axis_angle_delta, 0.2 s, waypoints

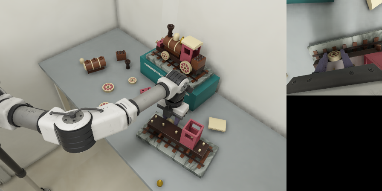R 780 -292 59, 0 -1 -100, 30 -95 1, 40. Base. Camera 372 -666 813, 39 55 -74, 81 -58 0

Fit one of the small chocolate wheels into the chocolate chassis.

position: 0.0 0.1 -0.1; rotation: 0.84 0.48 0.25 0.3; gripper: 5.4
base: 0.0 0.0 0.0
